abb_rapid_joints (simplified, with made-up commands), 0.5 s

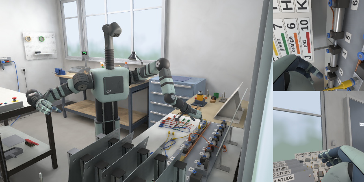R joints 144 123 60 120 35 -11 -52, 447 -391 321, 56 72 -41, 81 -37 45, 81, tips 13 -10 103, 18 89 104, 3 90 105, -11 90 102. L joints 120 11 6 95 62 5 1, 483 455 130, -39 58 -72, -81 -59 -4, 17, tips 12 -19 105, 13 -60 105, 6 -36 61, -8 -34 55. Torso joints 792. Base. Camera 1384 -378 632, -89 39 -25, 40 91 -1
T_ROB_R: MoveAbsJ [144.1,123.4,59.6,120.1,35.1,-11.3,-52.4], v10, fine, tool0;
T_ROB_R: g_MoveTo 80.6;
T_ROB_R: Set_thumb [12.5,-10.3,103.3];
T_ROB_R: Set_index [17.7,89.0,104.3];
T_ROB_R: Set_middle [3.3,89.6,105.3];
T_ROB_R: Set_ring [-10.5,89.9,102.2];
T_ROB_L: MoveAbsJ [119.6,11.3,6.0,95.3,61.7,5.1,0.7], v10, fine, tool0;
T_ROB_L: g_MoveTo 16.8;
T_ROB_L: Set_thumb [12.4,-18.9,104.7];
T_ROB_L: Set_index [12.7,-60.1,105.5];
T_ROB_L: Set_middle [5.6,-36.4,60.8];
T_ROB_L: Set_ring [-8.3,-33.9,54.6];
Set_torso [791.6];
Set_base [0.0,0.0,0.0];

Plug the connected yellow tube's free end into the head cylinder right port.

T_ROB_R: MoveAbsJ [144.2,123.3,59.5,120.0,35.0,-11.4,-52.4], v10, fine, tool0;
T_ROB_L: MoveAbsJ [131.9,19.4,8.4,94.0,54.0,-12.9,-16.5], v100, fine, tool0;
T_ROB_L: g_MoveTo 16.9;
T_ROB_L: Set_thumb [12.4,-18.7,104.4];
T_ROB_L: Set_index [12.4,-59.6,105.2];
T_ROB_L: Set_middle [5.6,-36.7,61.3];
T_ROB_L: Set_ring [-8.3,-34.0,54.8];
